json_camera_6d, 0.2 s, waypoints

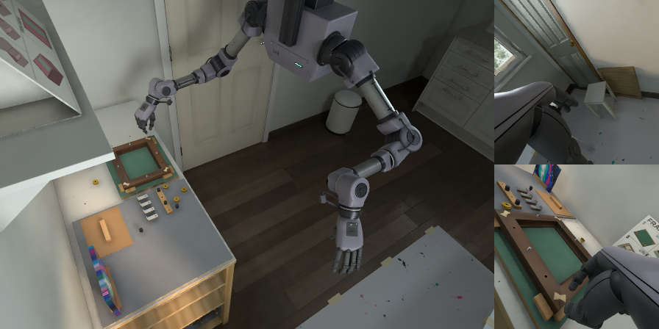R -497 -175 1541, -13 71 69, -55 53 -65, 8, tips 15 30 124, 22 63 126, 5 43 74, -11 40 66, -27 38 59. L 276 277 969, -8 70 71, 4 -71 70, 96, tips 15 12 123, 26 -105 124, 5 -106 125, -16 -106 122, -40 -102 103. Base. Camera 1142, 8 -67 -73
{"right": {"position": [-0.497, -0.175, 1.541], "rotation": [0.827, 0.464, -0.318, -0.546, 0.526, -0.652], "gripper": 0.008, "thumb": [0.015, 0.030, 0.124], "index": [0.022, 0.063, 0.126], "middle": [0.005, 0.043, 0.074], "ring": [-0.011, 0.040, 0.066], "little": [-0.027, 0.038, 0.059]}, "left": {"position": [0.276, 0.277, 0.969], "rotation": [-0.996, -0.084, -0.025, 0.042, -0.711, 0.702], "gripper": 0.096, "thumb": [0.015, 0.012, 0.123], "index": [0.026, -0.105, 0.124], "middle": [0.005, -0.106, 0.125], "ring": [-0.016, -0.106, 0.122], "little": [-0.040, -0.102, 0.103]}, "base": [0.000, 0.000, 0.000]}

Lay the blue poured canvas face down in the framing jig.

{"right": {"position": [-0.497, -0.175, 1.541], "rotation": [0.827, 0.463, -0.318, -0.546, 0.526, -0.652], "gripper": 0.008, "thumb": [0.015, 0.030, 0.124], "index": [0.022, 0.063, 0.126], "middle": [0.005, 0.043, 0.074], "ring": [-0.012, 0.041, 0.065], "little": [-0.027, 0.038, 0.059]}, "left": {"position": [0.276, 0.277, 0.969], "rotation": [-0.996, -0.084, -0.024, 0.043, -0.710, 0.703], "gripper": 0.096, "thumb": [0.015, 0.012, 0.123], "index": [0.026, -0.105, 0.124], "middle": [0.005, -0.106, 0.125], "ring": [-0.016, -0.106, 0.122], "little": [-0.040, -0.102, 0.103]}, "base": [0.002, 0.004, -0.013]}
